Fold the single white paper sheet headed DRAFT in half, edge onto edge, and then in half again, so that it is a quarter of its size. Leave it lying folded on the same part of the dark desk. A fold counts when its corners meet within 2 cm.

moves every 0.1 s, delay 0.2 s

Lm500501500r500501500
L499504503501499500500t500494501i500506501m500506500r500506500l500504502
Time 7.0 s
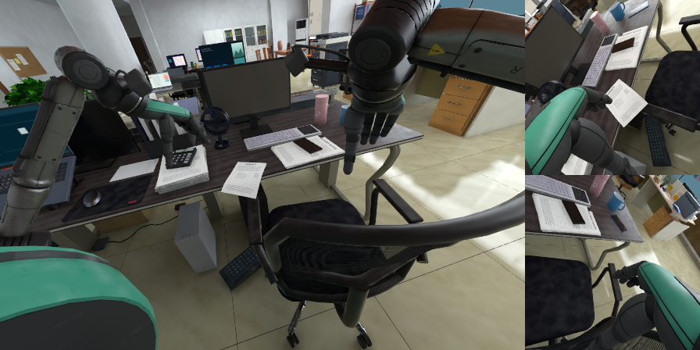C537 R538551328499600500551501586096t515488623i521606624m504606625r487607622l472604602e587526251 L447550348500600499449499414096t515512623i521394624m504394625r487393622l472396602e388558286

L498511509502498499500t500489501i500511501m500512500r500512500l500509504
L497521518505497498500t500488501i500512501m500512500r500512500
L496531526507496497500t500487500i500512500m500512500r500512500
L495537530508495496500t500488500i500511500m500512500r500512500l501506503
L495538531508494496500t500498500i500500499m500501500r500506500l501507503
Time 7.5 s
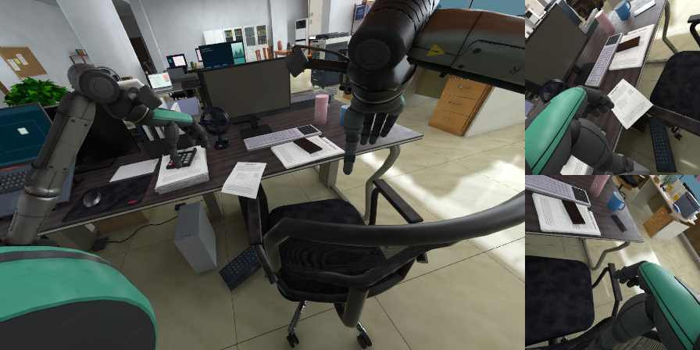C537 R538551328499600500551501586096t515488623i521606624m504606625r487607622l472604602e587527251 L446559356502600505452506412075t515498624i521408626m504408625r488407622l472404606e389564283

R500499499 L495538531509494496500t500488500i500505500m500504500r500506500l501510502
L495538530509495496500t500497500i500503500m500503500r500502500l500505501
L500539525510494496500t500497500i500506500m500505500r500503500l500503500
L507538517512494496500t500495500i500504500r500501500
L515538509514494495500t501483498i500509500m500504500
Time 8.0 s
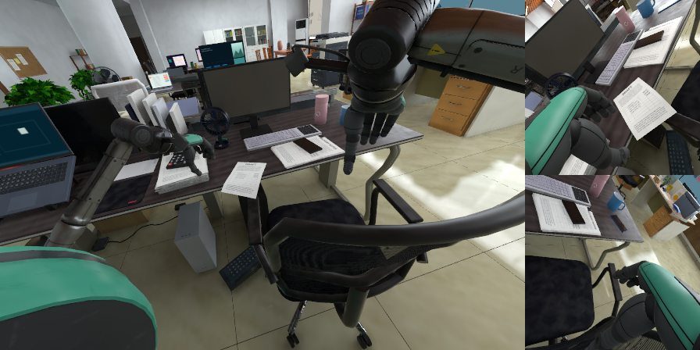C537 R538551328499600500551501586096t515488623i521606624m504606625r487607622l472604602e587526251 L445579372509597521462522410057t515488625i521417625m504416625r488416622l473414609e392576276

L520538502515493495500t500501500i500500501m500501500e515531471
L521532498513494496500i500498500
L516524497510496497500
L510514499506498498500
L504507500i500499500
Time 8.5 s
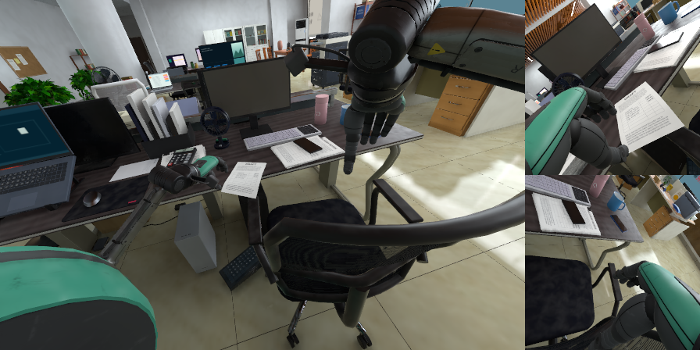C537 R538551328499600500551501586096t515488623i521606624m504606625r487607622l472604602e587526251 L454596374513589543474545414054t515487625i521419626m504418625r488417622l473415609e400590264

hold
hold
L500500499501500500500
L501503500504499499500
L503507500507499498500
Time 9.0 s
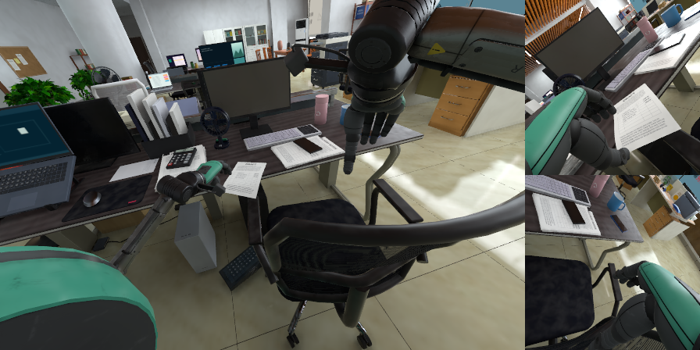C537 R538551328499600500551501586096t515488623i521606624m504606625r487607622l472604602e587526251 L455598374513588545475547415056t515489625i521418626m504418625r488417622l473415609e402592262

L504512500511499497500
L506515500515499496500
L507518500517498495500
L507519499517498495500
L505522499517499496500
